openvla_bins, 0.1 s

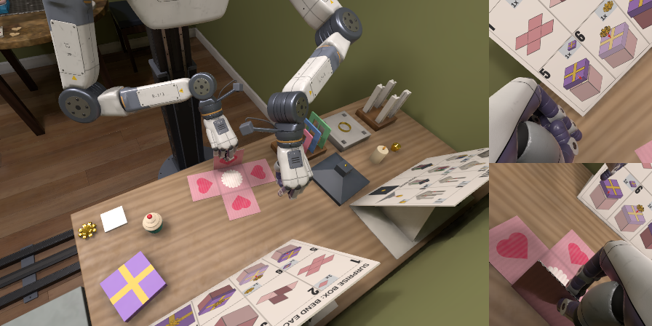R -56 -26 773, -8 59 80, 54 70 -46, 0, tips 15 40 124, 17 52 125, 7 50 125, -10 42 56, -22 42 51. L 97 76 642, -8 60 80, -29 -78 56, 0, tips 21 -44 81, 17 -48 125, 6 -44 74, -10 -40 66, -22 -39 60. Camera 687, 8 -60 -80

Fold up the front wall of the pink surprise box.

128 128 128 128 128 128 0 127 128 128 128 128 128 128 128 128 128 129 127 128 128 128 126 134 123 131 121 120 0 128 128 128 128 128 128 128 128 128 128 128 128 128 128 128
